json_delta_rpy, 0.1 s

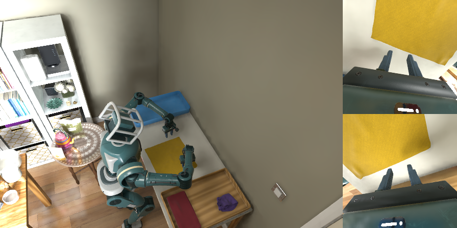R 476 -116 852, 0 0 -100, 99 -14 0, 40. L 455 200 852, 1 -4 -100, -97 -24 0, 40. Base. Camera -37 -936 2451, 27 62 -73, 93 -36 4

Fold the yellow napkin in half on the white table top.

{"right": {"position": {"x": 11.1, "y": 1.1, "z": -0.2}, "rotation": {"roll": 0.1, "pitch": -0.1, "yaw": -3.2}}, "left": {"position": {"x": 10.7, "y": 0.9, "z": -0.2}, "rotation": {"roll": 0.2, "pitch": 0.0, "yaw": 3.8}}}
